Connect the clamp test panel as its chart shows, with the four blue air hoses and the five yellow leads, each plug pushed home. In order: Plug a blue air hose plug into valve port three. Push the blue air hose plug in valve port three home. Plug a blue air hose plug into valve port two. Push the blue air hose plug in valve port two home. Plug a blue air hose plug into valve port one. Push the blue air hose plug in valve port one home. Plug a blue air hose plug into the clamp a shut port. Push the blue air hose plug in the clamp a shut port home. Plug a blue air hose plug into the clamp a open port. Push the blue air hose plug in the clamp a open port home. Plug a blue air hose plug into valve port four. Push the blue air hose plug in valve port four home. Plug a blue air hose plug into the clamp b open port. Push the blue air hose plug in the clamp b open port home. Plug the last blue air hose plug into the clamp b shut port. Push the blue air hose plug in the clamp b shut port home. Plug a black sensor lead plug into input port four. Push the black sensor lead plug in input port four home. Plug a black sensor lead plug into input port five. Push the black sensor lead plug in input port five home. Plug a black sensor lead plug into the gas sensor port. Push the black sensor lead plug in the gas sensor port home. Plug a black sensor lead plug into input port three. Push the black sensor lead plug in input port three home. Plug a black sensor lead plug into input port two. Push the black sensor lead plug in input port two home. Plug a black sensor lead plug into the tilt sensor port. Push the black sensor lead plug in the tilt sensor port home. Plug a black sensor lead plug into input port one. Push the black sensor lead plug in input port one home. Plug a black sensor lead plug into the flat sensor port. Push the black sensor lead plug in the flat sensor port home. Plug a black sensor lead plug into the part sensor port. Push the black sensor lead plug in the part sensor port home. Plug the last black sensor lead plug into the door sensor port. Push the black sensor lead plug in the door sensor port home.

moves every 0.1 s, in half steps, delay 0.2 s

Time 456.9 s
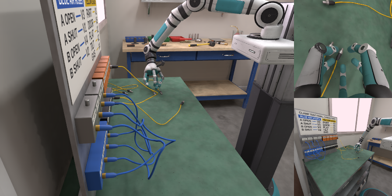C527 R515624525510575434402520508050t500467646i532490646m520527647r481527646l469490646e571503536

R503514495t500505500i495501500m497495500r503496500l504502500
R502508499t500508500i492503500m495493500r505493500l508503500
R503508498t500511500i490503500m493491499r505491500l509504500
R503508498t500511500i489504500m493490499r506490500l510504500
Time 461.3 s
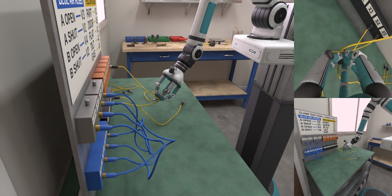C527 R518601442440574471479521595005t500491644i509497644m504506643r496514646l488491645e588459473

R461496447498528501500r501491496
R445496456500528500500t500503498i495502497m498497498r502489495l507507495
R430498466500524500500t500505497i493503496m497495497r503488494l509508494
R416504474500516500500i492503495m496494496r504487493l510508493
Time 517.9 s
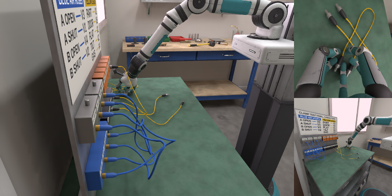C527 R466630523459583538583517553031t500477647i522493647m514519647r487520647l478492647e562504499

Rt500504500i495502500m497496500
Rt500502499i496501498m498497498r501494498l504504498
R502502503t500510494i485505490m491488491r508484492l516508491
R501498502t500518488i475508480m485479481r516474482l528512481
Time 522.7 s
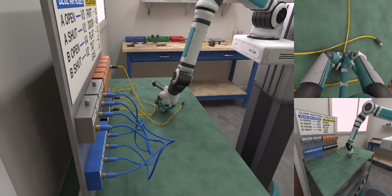C527 R525630471472583549595518524008t500489645i509497645m505508644r495515647l488491646e577483459

Rt500507496i489504493m495492495r506485492l513509492
Rt500504498i493502496m498495497r503488494l509508495
Rt500502499i496501498m499497499r501490496l506507496
hold
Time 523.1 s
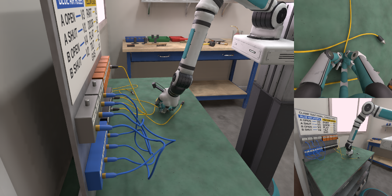C527 R525631470473583549596517523007t500490644i509497645m504507644r495515646l488492646e577485458

Ri495502497
Rt500504498i493502496m498496497r502489495l508507495
Ri492503495m497495496r503488493l510508494
Rt500506497i491503495m497494496r504487493l511508493
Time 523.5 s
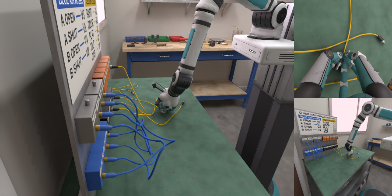C527 R525631470473583549596517523008t500489645i509497645m505508644r495515647l488491646e577485458

Ri490503494m496493496r505486493l512509493
Rt500504497i493503495m497495497r503488494l509508494
Rt500502499i495502497m499497499r501490496l507507496
hold
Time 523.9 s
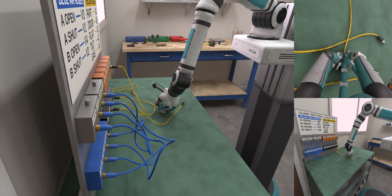C527 R525631470473583549596517523007t500490645i509497645m504507644r495515647l488492646e577485458

hold
Rt500504498i494502497m498496498r502489495l508507495
Rt500505498i492503496m497495497r503488494l509508494
Rt500505497i491503495m497494496r504487493l510508493
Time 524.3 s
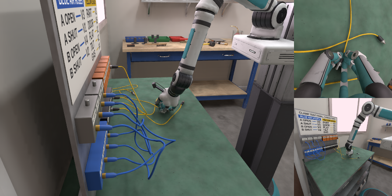C527 R525631470473583549596517523008t500489645i510497645m505508644r495515647l488491647e577485458

Rt500506497l511508493
Rt500503499i494502497m499497498r502490496l507507496
Rt500503499
hold
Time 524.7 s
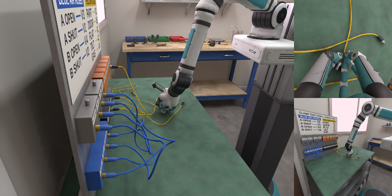C527 R525631470473583549596517523007t500490645i509497645m504507644r495515647l488492646e577485458

Rt500498501i502499501m503502503r499495500l501504500
Rm503502502r499494499l502505500
Rt500499501r499493499l502506499
Rr499491498l503507498
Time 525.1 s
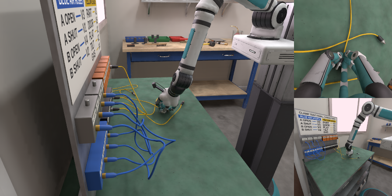C527 R525631470473583549596517523010t500488646i511496646m506509646r494516648l487491648e577485458

Rr499491498l504508498
Rr499490497l504509498
Rr499489496l505509497
Rr498488496l505510496
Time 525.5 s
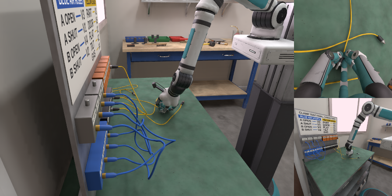C527 R525631470473583549596517523011t500488647i512496647m508510646r494515649l487491648e577485458

Rr498488495l505511495
Rr498487495l506512495
Rr498486495
Rr497485494l506513494
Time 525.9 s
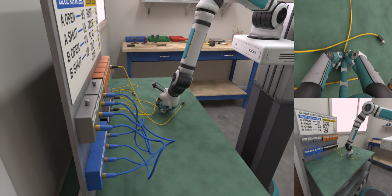C527 R525631470473583549596517523011t500488647i512496647m508510646r494514648l487491648e577485458

R503498500t500498499i502500499m501502500r496487494l504513494
R503496500t500494500i505498500m503505500r493490494l500513494
R501492502t500491500i508497500m505508500r490493494l496512494
R501486502t500489500i510497500m506509500r487496494l492511494
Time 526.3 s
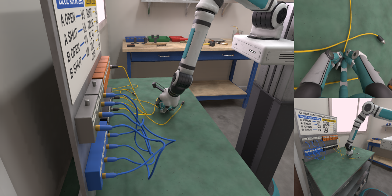C527 R525631470473583549596517523011t500487646i513496646m508510646r493514647l486491647e577485458

R504482502t500489500i511496500m507510501r486499495l489509495
R504480502t500488500i512496500m507510501r486503496l488507496
R503476498t500491500i510497500m506508500r489504497l489505497
R505466491m504505500r491502498l492504498
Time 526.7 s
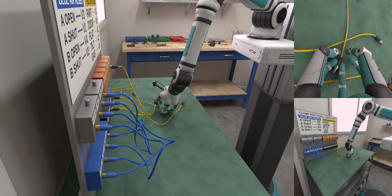C527 R526629470473583549596517523032t500476646i522493646m514519646r483518644l475495644e578483458

R510458484r494501500l496501500
R513456485r497500501l499499501
R511462489r500500502l501498502
R508478494r502500502l502497503
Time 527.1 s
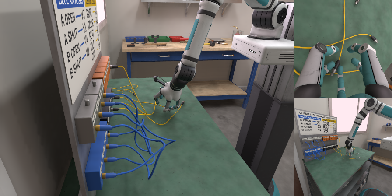C527 R527621467473583549596518523052t500467647i531490646m519526647r471524643l463497643e581477458

Rr506502503l504496503
R501496502r508503502l504495502
Rr507502502l504496501
R501498502
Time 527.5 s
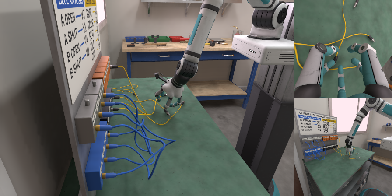C527 R528617465473583549596517523052t500467647i531490646m519526647r474525645l465493646e583473458

Rr502500500
hold
Rr501500500
hold
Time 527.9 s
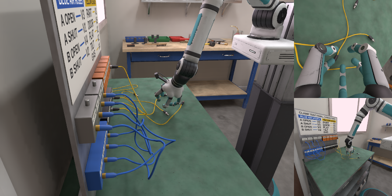C527 R528617465473583549596517523050t500467647i531490646m519526647r480527647l468490646e583473458

hold
hold
hold
hold
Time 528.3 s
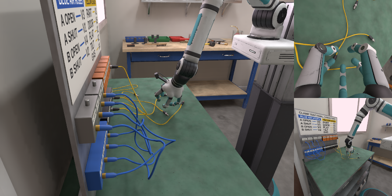C527 R528617465473583549596517523050t500467647i531490646m519526647r480527647l469490646e583473458

hold
hold
R501498507496480495500
R496496511494460489500
R497496512493452488500
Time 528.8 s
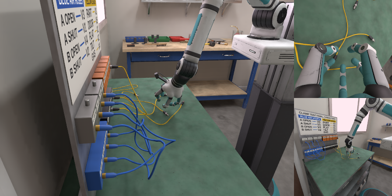C527 R528617465473583549596517523050t500467647i531490646m519526647r480527647l469490646e583473458

R497498512491452489500
R497496510489452489500
R496496511487452487500
R497496512489452486500
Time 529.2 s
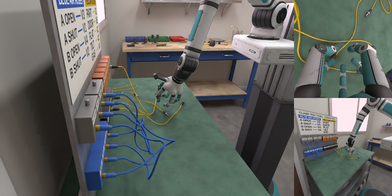C527 R527617467467588535585512552050t500467647i532490646m519526647r480527647l469490646e584468464

R496498511490452487500
R497498510489454489500
R497498510487456490500
R496496508491466495500
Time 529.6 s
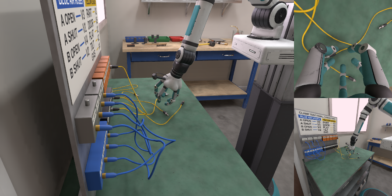C527 R525617468467593515561509578050t500467647i532490646m519526647r480527647l469490646e583464472

R499498506493478498500
R501498504494484499500
R502498506494486499500
R504500505496486498500
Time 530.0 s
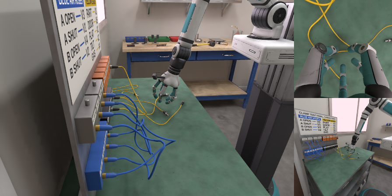C527 R524617469470595500540512591050t500467647i532490646m519526647r480527647l469490646e582463479

R502500506497484500500
R501500507496480501500
R499498506491474502500
R498498507488468504500
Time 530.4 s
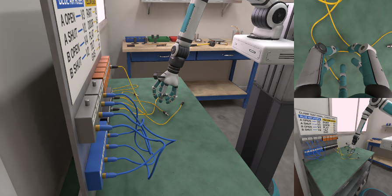C527 R524617470471596494529514595050t500467647i532490646m519526647r480527647l469490646e581463482

R499498508488462507500
R500498510486456508500
R499498511485454510500
R497498512485454510500
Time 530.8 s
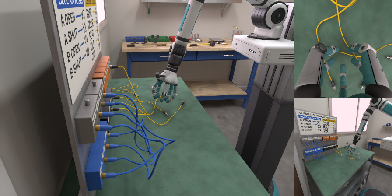C527 R524617470472594481506522597050t500467647i532490646m519526647r480527647l469490646e580463488

R497498510485454510500
R497500510485452510500
R496498511486452511500
R497498510486454511500
